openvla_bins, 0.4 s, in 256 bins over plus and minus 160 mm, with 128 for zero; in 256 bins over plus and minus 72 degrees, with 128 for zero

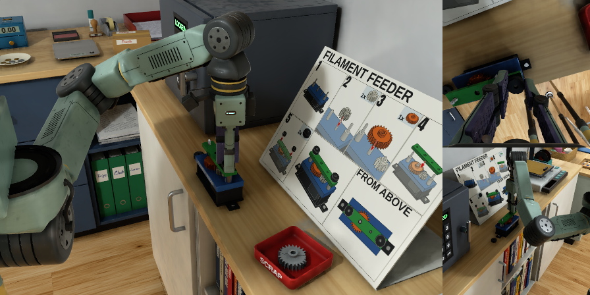R 14 23 848, 0 87 50, 7 50 -86, 24. Base. Camera 1405, 0 -87 -50

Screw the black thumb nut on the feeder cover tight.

128 128 128 128 131 129 80 128 128 128
